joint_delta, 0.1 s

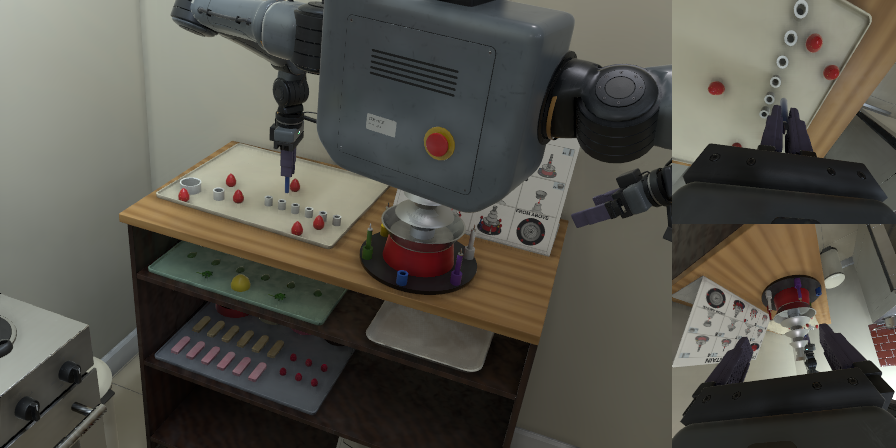R joints -53 116 18 126 -8 21 60, 377 -182 269, 7 76 -64, -100 9 0, 94. L joints 85 87 -114 100 -61 -5 -146, 336 541 133, 1 0 -100, -93 -37 -1, 11. Torso joints 609. Base. Camera -896 -429 861, 73 48 -49, 58 -81 7

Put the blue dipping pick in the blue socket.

L492516510589487462522489 B500500500
